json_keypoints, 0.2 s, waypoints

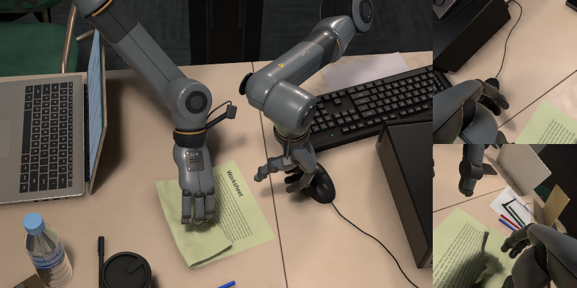R 639 -81 60, 3 -13 -99, 98 18 1, 64, tips 17 6 124, 27 87 125, 6 87 125, -16 88 121. L 621 77 103, -1 -52 -85, 9 -85 52, 58, tips 17 -10 124, 27 -84 125, 6 -84 124, -16 -85 121. Camera 1333 -57 1202, -59 1 -81, 2 100 0
{"right": {"points": [635.4, -65.1, 179.3, 597.6, -88.3, 60.1, 680.5, -73.0, 60.6], "thumb": [16.6, 6.3, 123.7], "index": [27.2, 86.6, 124.6], "middle": [5.6, 87.5, 124.8], "ring": [-16.2, 87.5, 120.6]}, "left": {"points": [622.1, 140.0, 205.2, 624.5, 44.0, 123.3, 617.4, 110.2, 82.7], "thumb": [16.6, -9.8, 123.8], "index": [27.0, -84.2, 124.7], "middle": [5.6, -84.4, 124.4], "ring": [-16.0, -84.7, 120.9]}}

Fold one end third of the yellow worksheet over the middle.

{"right": {"points": [634.9, -63.1, 157.0, 597.5, -85.8, 37.6, 680.4, -72.7, 38.7], "thumb": [16.5, 6.4, 123.8], "index": [27.3, 86.4, 124.6], "middle": [5.6, 87.6, 124.3], "ring": [-16.3, 87.3, 120.6]}, "left": {"points": [621.6, 139.8, 205.6, 624.0, 43.8, 123.8, 616.9, 109.9, 83.1], "thumb": [16.8, -9.9, 123.8], "index": [26.9, -84.0, 124.3], "middle": [5.6, -84.6, 124.3], "ring": [-16.1, -84.5, 120.9]}}
